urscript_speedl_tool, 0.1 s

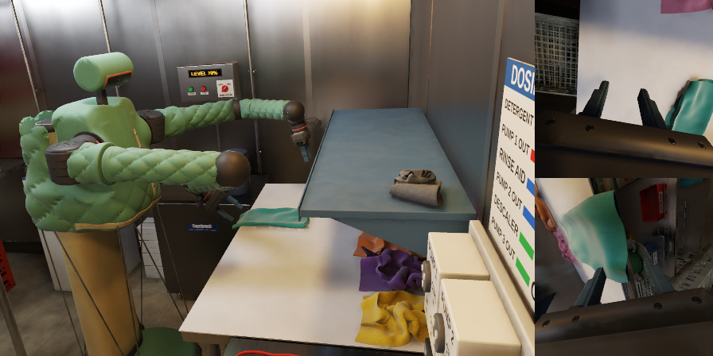R -187 734 1625, 76 63 -15, -61 78 13, 60. L 132 572 1790, 23 97 -7, -28 0 -96, 46. Base. Camera 1646, -3 34 94, 100 8 0

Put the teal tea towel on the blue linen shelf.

speedl(in_tool([0.002, 0.003, 0.009, 0.08, 0.03, 0.02]), a=5) # right
rq_move(116) # right
speedl(in_tool([0.000, 0.000, 0.000, 0.00, 0.00, 0.00]), a=5) # left
rq_move(124) # left
set_base([0.000, 0.000, 0.00])
